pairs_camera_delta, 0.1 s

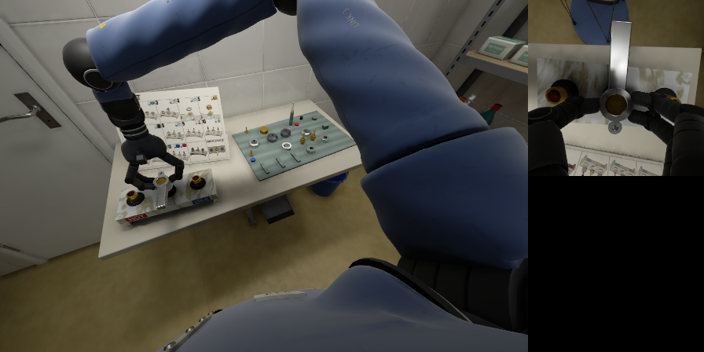R -342 24 612, 4 77 64, -94 25 -25, 40, tips 0 -33 159, 15 30 161, -15 29 159. Base. Camera 592, 0 -64 -77

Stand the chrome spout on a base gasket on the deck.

position x=+1 y=+4 z=+4 rotation rx=-0.1 ry=+0.0 rz=-0.1 grip=-15 thumb thumb_x=+0 thumb_y=+12 thumb_z=-4 index index_x=+0 index_y=-14 index_z=-7 middle middle_x=+0 middle_y=-10 middle_z=-4
